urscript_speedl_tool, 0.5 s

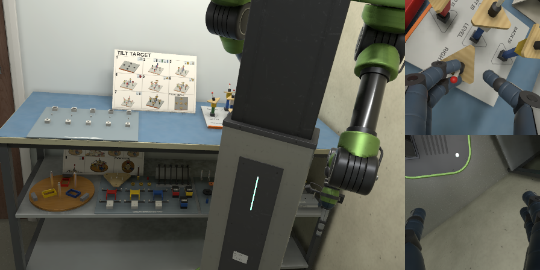R 529 751 1016, 7 98 19, 35 -20 91, 126, tips 0 -75 146, 12 74 147, -12 74 147. L 320 530 1676, -53 84 -13, -51 -19 84, 29, tips 0 23 145, 12 -24 147, -12 -22 147. Base. Camera 1509, 5 42 91, 99 -12 0

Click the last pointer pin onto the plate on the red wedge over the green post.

speedl(in_tool([0.000, 0.000, 0.000, 0.00, 0.00, 0.00]), a=5) # right
rq_move(0) # right
set_thumb([0.000, 0.000, 0.000]) # right
set_index([0.000, 0.000, 0.000]) # right
set_middle([0.000, 0.000, 0.000]) # right
speedl(in_tool([0.000, -0.019, 0.000, -0.01, 0.02, 0.00]), a=5) # left
rq_move(199) # left
set_thumb([0.000, 0.000, 0.000]) # left
set_index([0.000, 0.005, -0.003]) # left
set_middle([0.000, 0.000, 0.000]) # left
set_base([0.000, 0.000, 0.000])
